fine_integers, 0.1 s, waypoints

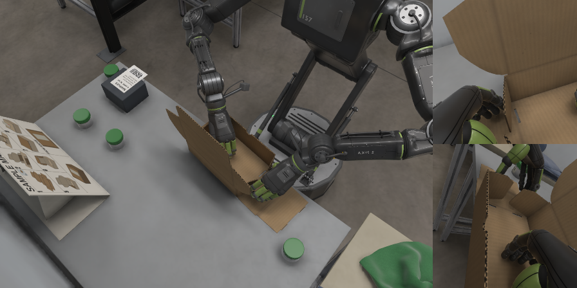R 484 -44 797, -1 1 -100, 54 84 0, 62, tips 16 9 124, 21 83 125, 4 88 125, -13 91 122, -27 93 108. L 527 131 827, -2 -43 -90, -100 5 0, 79, tips 13 0 124, 21 -93 125, 4 -94 125, -13 -94 122, -27 -93 108. Base. Camera 959 356 1801, -38 -36 -85, -66 75 -2
48383,-4411,79693,-8777,-30049,-110,6225,1632,859,12431,2066,8319,12530,417,8849,12469,-1296,9132,12206,-2740,9253,10792,52696,13145,82672,19255,-20206,4336,7918,1281,47,12441,2131,-9344,12535,379,-9398,12528,-1253,-9397,12189,-2688,-9328,10764,0,0,0

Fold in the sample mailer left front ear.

47922,-4876,77941,-8941,-29900,150,7067,1538,439,12455,2076,9016,12533,419,9016,12512,-1292,9151,12205,-2728,9166,10864,52237,7111,82538,18703,-20625,4231,9600,1751,1645,12126,2083,-10682,12332,379,-10829,12429,-1253,-10897,12089,-2788,-10628,10164,9,-8,-3
